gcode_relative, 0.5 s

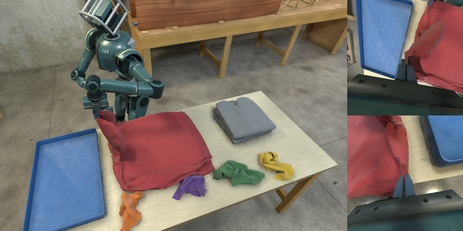R 270 172 835, 20 55 -81, 94 -35 0, 4. L 384 399 1157, 17 -5 -98, -92 34 -18, 3. Base. Camera 583 1265 1938, -46 -54 -70, -76 65 0

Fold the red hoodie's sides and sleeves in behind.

T1 G91 G1 X0.0 Y0.0 Z0.0 A0.0 B0.0 C0.0 S0.0
T2 G91 G1 X70.0 Y-28.0 Z-5.2 A-1.0 B-3.8 C0.0 S0.0
